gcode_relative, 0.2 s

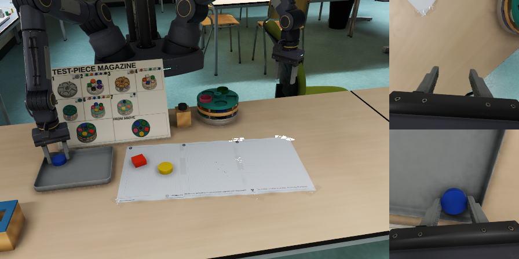R 475 -382 25, 0 0 -100, 16 -99 0, 49. L 395 491 177, 0 0 -100, -86 -51 0, 58. Base. Camera 1516 -111 722, -83 17 -53, 22 97 -3

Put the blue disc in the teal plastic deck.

T1 G91 G1 X-0.2 Y0.5 Z-0.2 A0.0 B-0.1 C0.0 S44.1
